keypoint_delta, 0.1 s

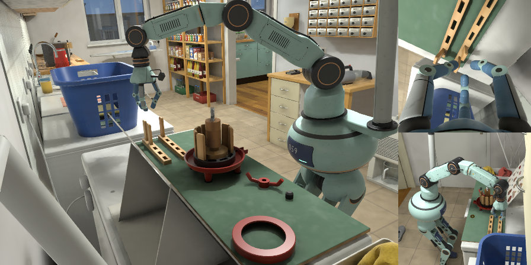R -213 292 1115, 1 100 0, -90 1 -44, 27, tips 0 -22 146, 18 11 146, -19 11 147. Base. Camera 473, -2 34 94, 100 6 0

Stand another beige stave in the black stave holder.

R498537501493501500501500503t500500500i500500500m500500500 B500500500
